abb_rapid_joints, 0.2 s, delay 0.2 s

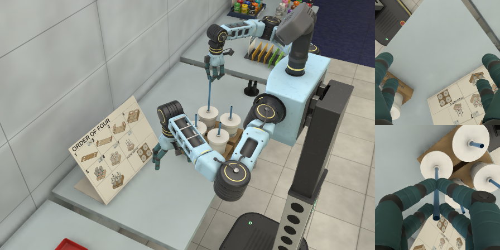R joints 90 40 -80 109 -87 100 101, 436 -122 350, 0 0 -100, -85 53 0, 0, tips 18 -8 131, 19 6 130, -19 9 131, -19 -12 131. L joints 105 103 -95 129 -86 100 77, 320 402 334, 0 0 -100, 64 77 0, 105, tips 18 60 131, 19 -60 131, -19 -60 131, -19 61 131. Torso joints 844. Base. Camera -219 1170 1325, 39 -64 -66, -85 -53 0
T_ROB_R: MoveAbsJ [90.2,40.0,-79.8,108.5,-86.9,99.7,101.0], vmax, fine, tool0;
T_ROB_R: g_MoveTo 0.0;
T_ROB_R: Set_thumb [18.2,-7.5,130.5];
T_ROB_R: Set_index [18.6,5.8,130.4];
T_ROB_R: Set_middle [-18.6,9.0,131.5];
T_ROB_R: Set_ring [-18.6,-12.1,131.1];
T_ROB_L: MoveAbsJ [105.0,103.1,-94.5,129.0,-86.1,99.8,76.9], vmax, fine, tool0;
T_ROB_L: g_MoveTo 104.7;
T_ROB_L: Set_thumb [18.3,60.5,130.6];
T_ROB_L: Set_index [18.6,-60.4,131.2];
T_ROB_L: Set_middle [-18.6,-60.4,131.3];
T_ROB_L: Set_ring [-18.6,60.6,130.9];
Set_torso [844.2];
Set_base [0.0,0.0,0.0];

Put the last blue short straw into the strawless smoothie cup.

T_ROB_R: MoveAbsJ [89.5,40.1,-80.2,108.7,-87.6,99.1,101.0], vmax, fine, tool0;
T_ROB_R: Set_thumb [18.2,-5.6,129.8];
T_ROB_R: Set_index [18.6,1.9,128.9];
T_ROB_R: Set_middle [-18.6,3.3,129.0];
T_ROB_R: Set_ring [-18.6,-6.4,128.9];
T_ROB_L: g_MoveTo 104.4;
T_ROB_L: Set_index [18.6,-60.3,131.3];
T_ROB_L: Set_middle [-18.6,-60.4,131.4];
T_ROB_L: Set_ring [-18.6,60.9,130.9];
